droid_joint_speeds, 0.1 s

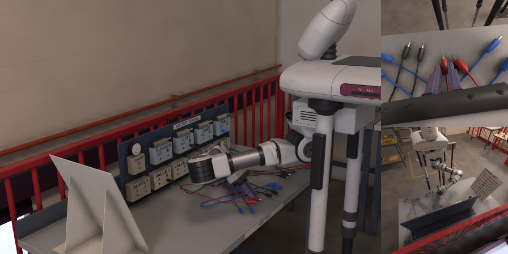R joints -53 83 105 121 65 89 102, 493 -85 23, -63 -12 -76, -19 98 0, 14. Torso joints 654. Base. Camera -361 1349 824, 61 -74 -29, -78 -62 -4

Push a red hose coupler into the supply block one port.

[0.01, -0.02, 0.03, 0.00, 0.02, -0.02, 0.00, 1.00, -0.002, 0.000, 0.000, 0.00]
